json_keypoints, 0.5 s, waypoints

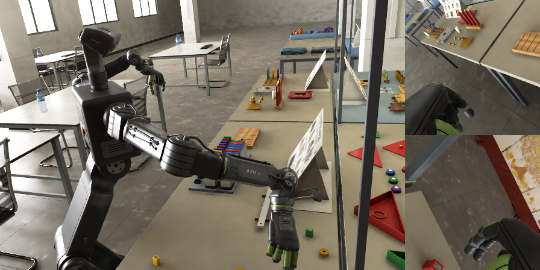R 286 -689 83, -24 11 -97, -39 -92 -1, 34, tips 14 22 124, 24 72 126, 6 72 125, -10 40 66, -21 39 59. L 379 448 336, 0 0 -100, -94 -34 0, 35, tips 15 -12 124, 15 -81 126, 6 -43 74, -10 -41 66, -22 -39 59. Base. Camera -168 -1277 756, 38 85 -36, 89 -44 -10
{"right": {"points": [314.6, -701.8, 199.1, 296.8, -663.9, 83.4, 275.4, -713.9, 83.1], "thumb": [14.5, 22.2, 124.1], "index": [24.1, 71.7, 125.6], "middle": [6.4, 71.7, 124.8], "ring": [-9.8, 40.0, 65.9], "little": [-21.1, 39.5, 59.3]}, "left": {"points": [378.9, 448.7, 456.4, 353.2, 438.8, 336.4, 404.8, 457.4, 336.3], "thumb": [15.0, -12.3, 124.0], "index": [14.9, -81.3, 125.7], "middle": [6.4, -43.1, 73.7], "ring": [-10.0, -40.7, 65.5], "little": [-21.7, -38.6, 59.0]}, "base": [0.0, 0.0, 0.000]}

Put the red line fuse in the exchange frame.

{"right": {"points": [331.9, -704.9, 158.3, 311.6, -672.6, 42.6, 295.0, -711.4, 42.4], "thumb": [16.1, 32.2, 121.9], "index": [22.8, 65.3, 123.9], "middle": [6.4, 67.0, 123.8], "ring": [-9.8, 39.9, 64.7], "little": [-21.1, 39.5, 58.1]}, "left": {"points": [378.8, 447.9, 456.4, 353.4, 438.6, 336.3, 405.1, 457.0, 336.5], "thumb": [15.0, -12.4, 124.0], "middle": [6.4, -43.2, 73.8], "ring": [-10.0, -40.8, 65.7], "little": [-21.2, -38.4, 58.7]}, "base": [0.0, -0.4, 0.001]}
